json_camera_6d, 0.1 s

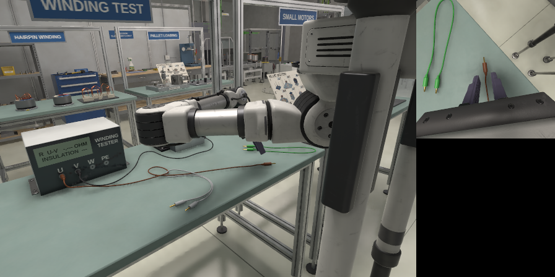R 196 40 942, 46 81 37, 18 32 -93, 25. Base. Camera 442, -5 -94 -34
{"arm": {"position": [0.196, 0.040, 0.942], "rotation": [0.870, -0.493, -0.006, 0.176, 0.322, -0.930], "gripper": 0.025}, "base": [0.000, 0.000, 0.000]}

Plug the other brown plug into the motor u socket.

{"arm": {"position": [0.223, 0.054, 0.952], "rotation": [0.880, -0.470, -0.072, 0.099, 0.329, -0.939], "gripper": 0.025}, "base": [0.000, 0.000, 0.000]}
